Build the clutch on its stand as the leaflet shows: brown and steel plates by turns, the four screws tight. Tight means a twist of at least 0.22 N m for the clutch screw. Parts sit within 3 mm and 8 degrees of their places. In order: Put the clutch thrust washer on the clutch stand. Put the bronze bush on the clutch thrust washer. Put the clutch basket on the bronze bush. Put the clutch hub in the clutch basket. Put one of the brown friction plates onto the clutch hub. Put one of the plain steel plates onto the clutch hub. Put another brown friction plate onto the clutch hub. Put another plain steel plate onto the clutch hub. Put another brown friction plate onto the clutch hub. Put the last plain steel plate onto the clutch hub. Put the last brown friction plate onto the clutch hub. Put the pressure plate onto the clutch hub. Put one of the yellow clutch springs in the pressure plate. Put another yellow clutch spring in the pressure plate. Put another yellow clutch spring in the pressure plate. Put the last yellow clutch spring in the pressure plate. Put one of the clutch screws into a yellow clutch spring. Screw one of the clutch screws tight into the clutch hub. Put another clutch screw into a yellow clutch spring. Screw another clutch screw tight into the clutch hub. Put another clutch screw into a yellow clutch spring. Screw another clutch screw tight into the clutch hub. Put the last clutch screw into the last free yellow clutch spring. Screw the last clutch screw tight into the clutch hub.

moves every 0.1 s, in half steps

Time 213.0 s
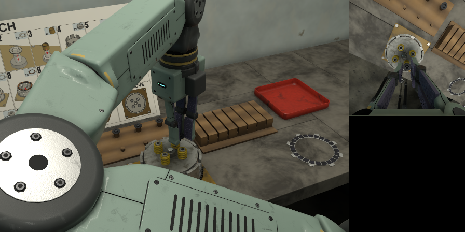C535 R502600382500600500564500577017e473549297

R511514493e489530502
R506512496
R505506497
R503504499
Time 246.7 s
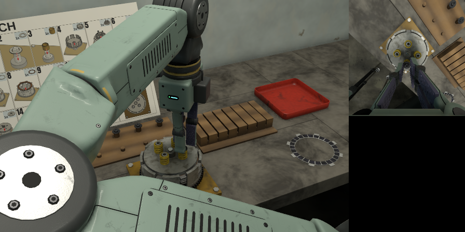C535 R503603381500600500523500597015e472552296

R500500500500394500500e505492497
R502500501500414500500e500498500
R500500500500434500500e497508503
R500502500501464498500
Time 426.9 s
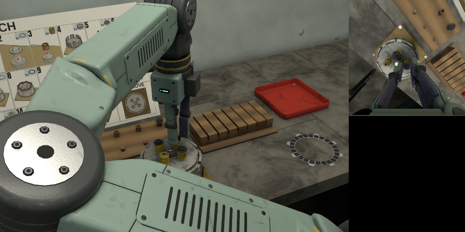C535 R499605389501600500536500593018e472552303

R500500500500506500500
R500500500500506500500
R500498500500506500500
hold
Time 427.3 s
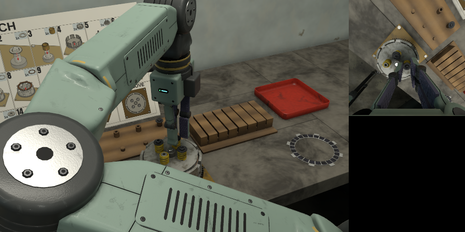C535 R499605389501600500539499592018e472552303

R500498500500504500500
R500498500500504500500
hold
R500498500500504500500
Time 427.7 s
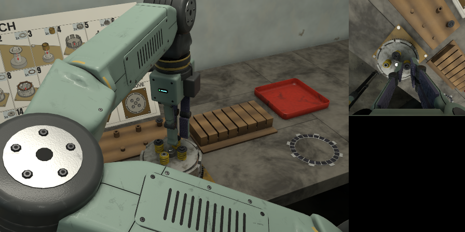C535 R499605389501600500541499591018e472553303

hold
hold
R500500500500502500500
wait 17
R500498500500502500500
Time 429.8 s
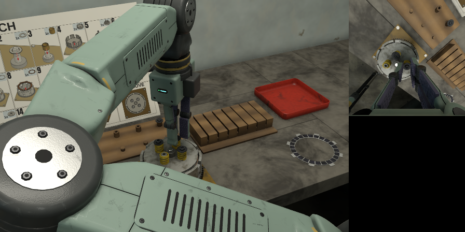C535 R499605389501600500542499591017e472553303

R498498499500504500500
hold
R500500500499504502500
R500498500499504502500
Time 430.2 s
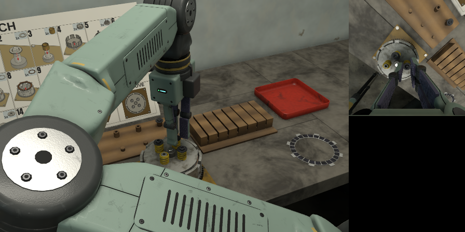C535 R499605389501600500545499590017e471553303

R500498500500504500500
R498498499500504500500
R498498499500504500500
R498500499500504500500
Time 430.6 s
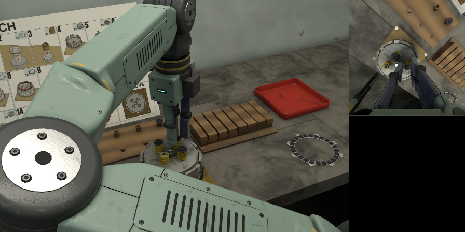C535 R499605389501600500546499589017e471553303

hold
hold
R498498499499504502500
hold
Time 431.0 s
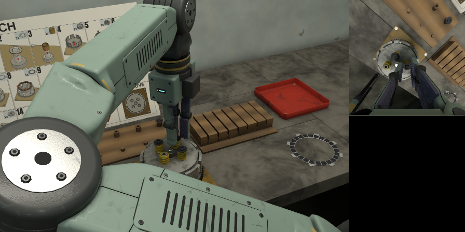C535 R499605389501600500548499588017e471553303

hold
hold
R498498499500502500500
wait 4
R498500499500502500500
hold
hold
R498500499499504502500
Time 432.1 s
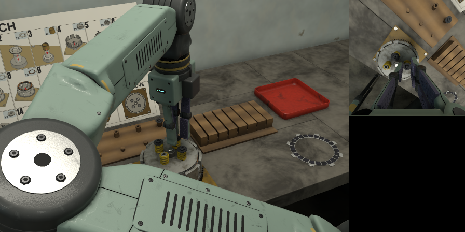C535 R499605389502600501549499587017e471554303

hold
hold
hold
R500498500500502500500
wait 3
R499498502500504500500
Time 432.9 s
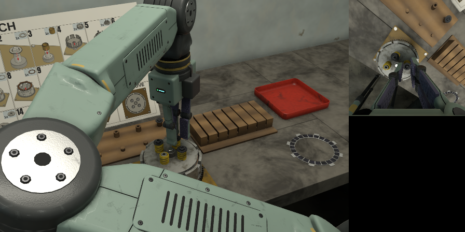C535 R499605389501600500550499587017e471554303

hold
hold
R499498502500502500500
hold
hold
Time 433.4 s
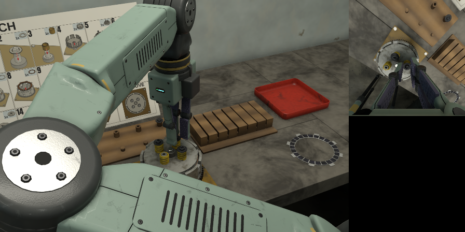C535 R499605389501600500551499586017e471554303

hold
hold
R499498502500504500500
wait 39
R500498500502504501500
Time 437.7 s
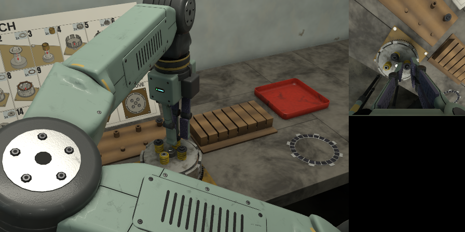C535 R499605389502600500552500585017e471554304

hold
R500498500500504500500
R500498500500506500500
hold
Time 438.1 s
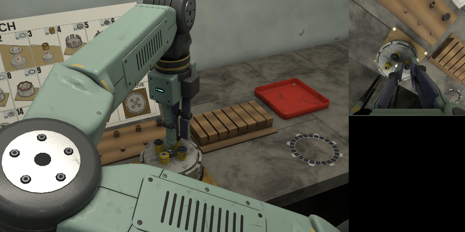C535 R499605389501600500554499584017e471554303

R502498501500504500500
R500498500500504500500
R501498498500506500500
hold
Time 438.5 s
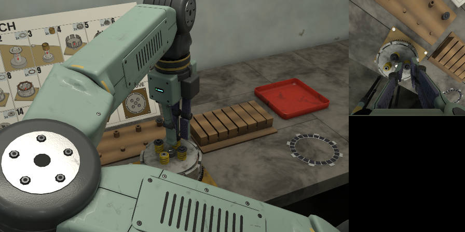C535 R500605389501600500555499583017e471554303

R501498498500506500500
hold
R500498500500504500500
R500498500500506500500
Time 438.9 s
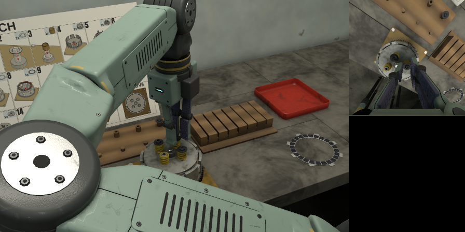C535 R500605389501600500557499582017e471555303

hold
R500498500500506500500
hold
hold
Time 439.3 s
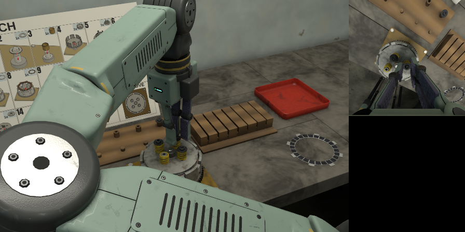C535 R500605389501600500559499580017e471555303

hold
hold
R501496498
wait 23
R498496499500504500500
hold
R498496499499504502500
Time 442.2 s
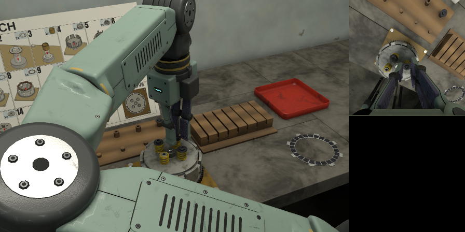C535 R500605389502600500560499580017e471555303

R498496499499504502500
R498496499500506500500
hold
R497496501499504502500
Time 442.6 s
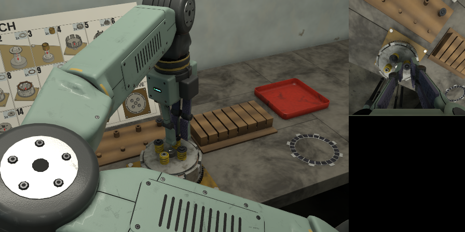C535 R499605389502600500562499578017e471556303

R497496501499504502500
R497496501500506500500
hold
R497496501501504503500
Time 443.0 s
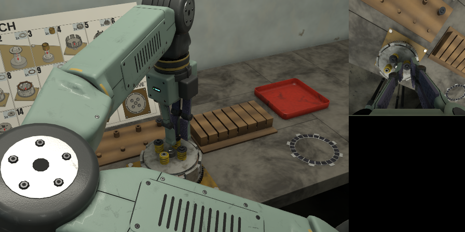C535 R499605389502600500564499577017e471556304

R497496501501504503500
R496498501500506500500
hold
R497496501501504503500
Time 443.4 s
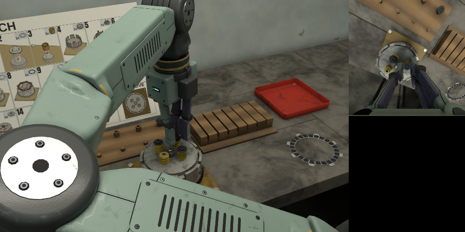C535 R499605389502600500566499575017e470556304

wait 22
R500500500500500500500
hold
hold
hold
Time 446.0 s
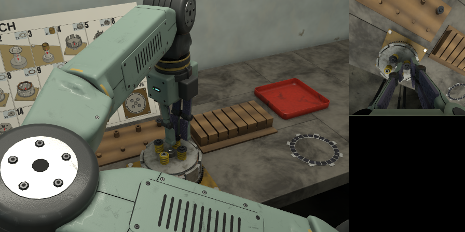C535 R499605389501600500566499575017e470556304

R500500500500500500514
R500500500500500500505
hold
hold
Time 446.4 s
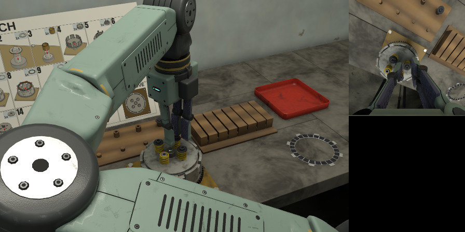C535 R499605389501600500566499575022e470556304

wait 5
R500502500
R500502500500502500500
hold
hold
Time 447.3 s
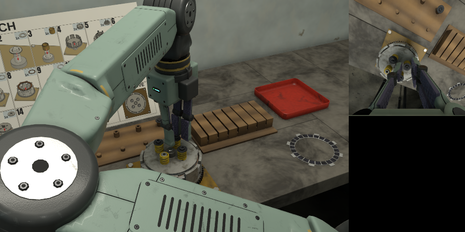C535 R499606389501600500567499574022e470556304

R500492500
R499486502
R497478501500498500500
R499476502
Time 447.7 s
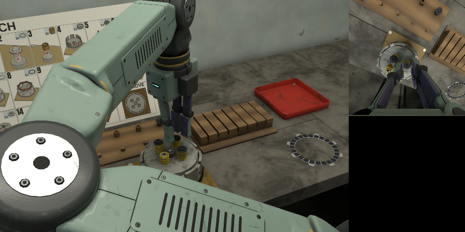C535 R499603389501600500567499575022e471555304

R497478508500492500500
R496480518500484500500
R492488529499476502500
R490496537499470502500
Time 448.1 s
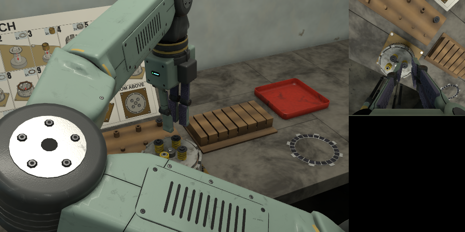C535 R498599393501600500558499581022e472552307

R490498541499466502500
R490500543499464502503
R490502543501464503500
R490504541502464501496e503508535
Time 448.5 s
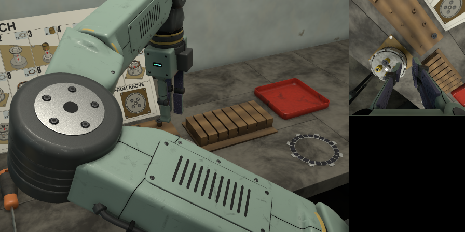C535 R496599402500600500535500594025e475549315

R490506541502464501500
R490508541500464500495
R490510543500464500500
R489514545502464501500
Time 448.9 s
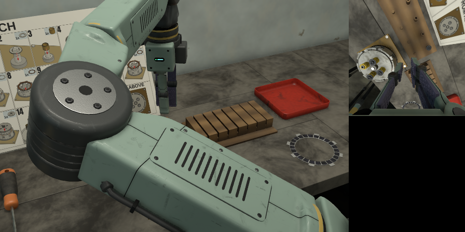C535 R494600411500600499509501600019e476550323

R488526549502464501500
R488534553502464501497
R488542555500464500500
R488544555500466500500
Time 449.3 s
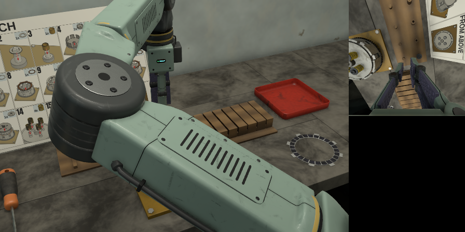C535 R491607422501600499481501598016e479552333

R490544547501472503500
R491544539501478503500
R492540525502488501500
R496534513
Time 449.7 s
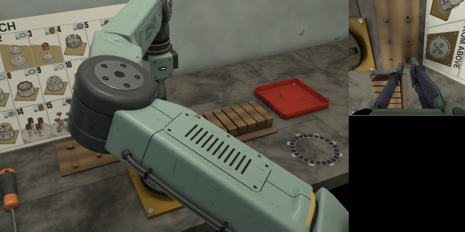C535 R489617430500600499465501594016e481557341

R498526506
R499516504
R499508502
hold
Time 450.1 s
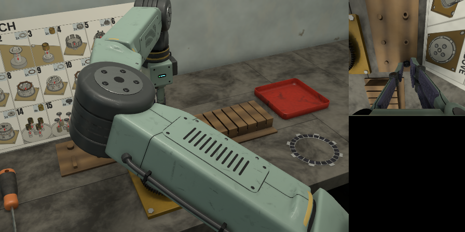C535 R489621431500600500465500594016e480559341

hold
hold
R499502497
R499504497
R499504497
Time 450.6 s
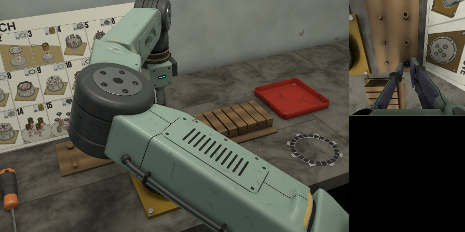C535 R489621431500600500465500594016e480559341

R498504499
R498504499
R498504499
R500504500
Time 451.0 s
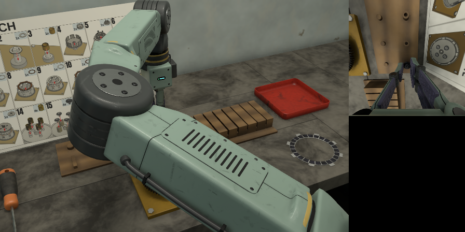C535 R488622431500600500465500594016e480560341

R500506500
R502506501
R500504500
R500502500
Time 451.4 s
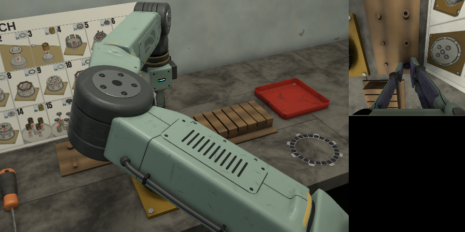C535 R488623431500600500465500594016e480560341

hold
hold
R502500501
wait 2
R502500501500500500492
R502502501500498500484
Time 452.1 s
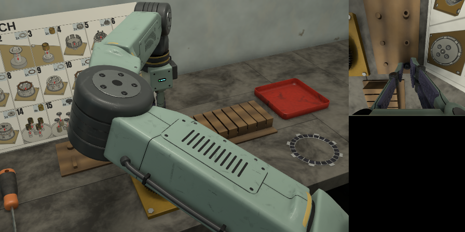C535 R489623431500600500465500594016e480560341

R501504503
hold
hold
hold
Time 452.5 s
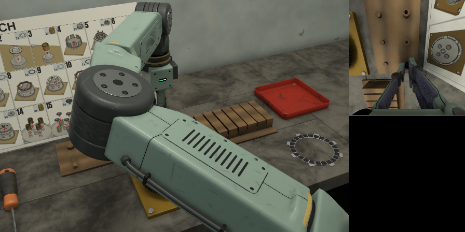C535 R489623431500600500465500594008e480560341

hold
hold
R498500499
R498496499
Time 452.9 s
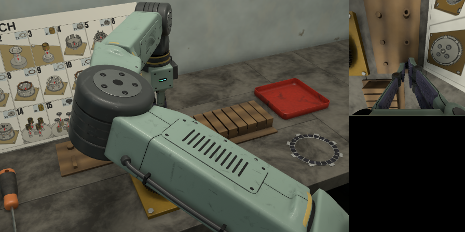C535 R489623431500600500465500594007e480560341

R500488500
R502478501
R501470496
R499466489
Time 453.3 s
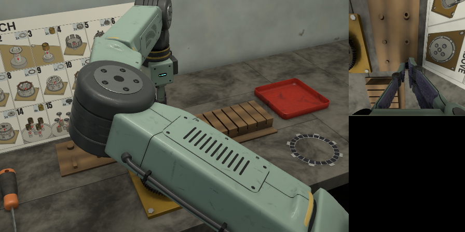C535 R489619431500600500465500594007e481558341

R500456475
R503448461
R505444449e486482455
R505446441e479500451
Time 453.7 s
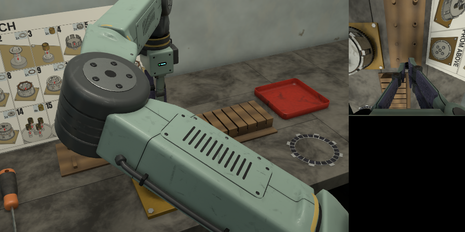C535 R489608423500600501465499594007e479553333

R503450434
R503456427
R507462422
R508476418
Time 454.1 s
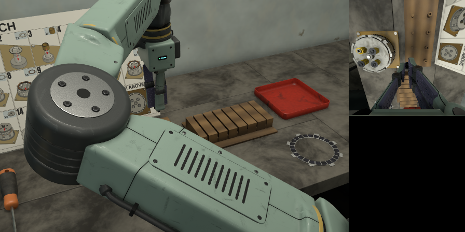C535 R491598408499600501465499594007e475549319

R509490417e487496426
R510496413
R508500414
R505502417
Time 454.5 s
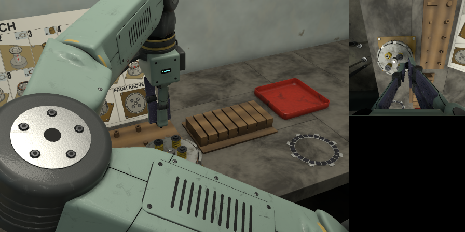C535 R492597390499600501465499593007e473548302

R504506432
R503508448
R502512469
R502514482
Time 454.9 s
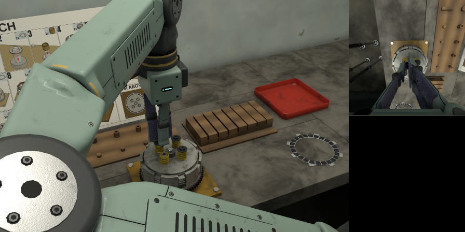C535 R493598378500600500465499594007e473549291

R501512492
R499508496
hold
hold
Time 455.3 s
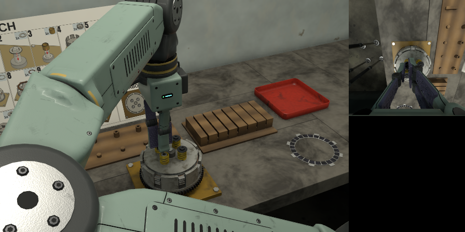C535 R493600377500600500465500594007e473550289

R500500500
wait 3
R502502501500502500500
R504504501
R504504501
hold
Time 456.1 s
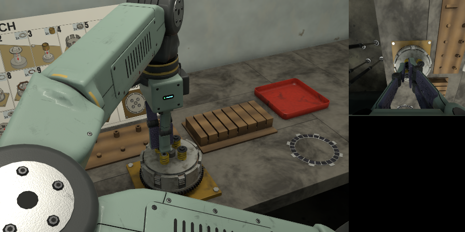C535 R494601377500600500465500594007e473550290

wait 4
R503500499
R502502501
R502504501
R501504503
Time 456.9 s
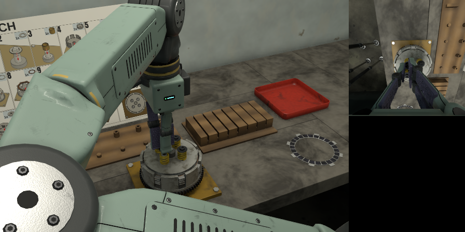C535 R494601377500600500465500594007e473550290

R501504503
R500504500
R500506500
R500506500
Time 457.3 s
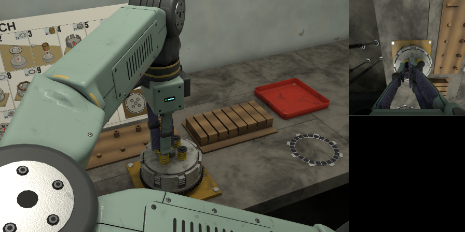C535 R494602377500600500465500594007e473550290

R502506501
R502506501
R502506501
R500504500
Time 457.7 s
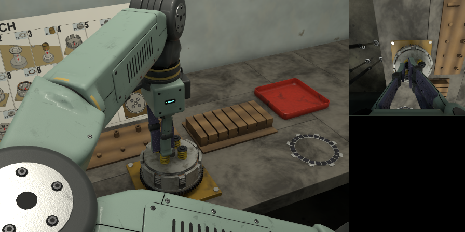C535 R494603377500600500465500594007e473551290

hold
hold
R502504501500524500500
R502504501500552500500e487530506
R500504500498580499500
